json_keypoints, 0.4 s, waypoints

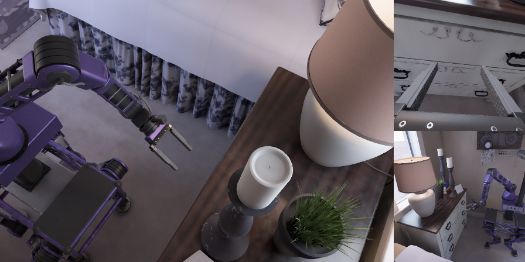R 511 288 166, 85 -6 -52, -3 -100 7, 80. Camera 750 -117 1221, -21 43 -88, 86 51 5
{"arm": {"points": [408.4, 295.6, 227.5, 512.4, 338.0, 162.0, 509.6, 238.5, 169.2]}}

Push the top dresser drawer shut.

{"done": true}
